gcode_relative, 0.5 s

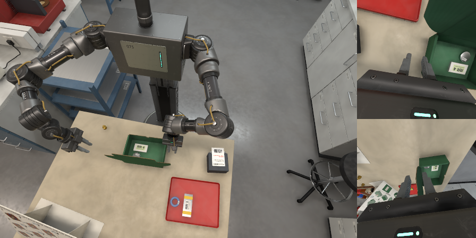R 555 -242 1118, 4 41 -91, -99 -9 -8, 30. L 451 186 990, 34 1 -94, 3 -100 0, 28. Base. Camera 755 279 2036, -44 -8 -89, -19 98 0

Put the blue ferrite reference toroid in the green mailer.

T1 G91 G1 X0.0 Y0.3 Z0.1
T2 G91 G1 X48.1 Y84.6 Z-14.7 A0.0 B-0.6 C-0.1 S27.6
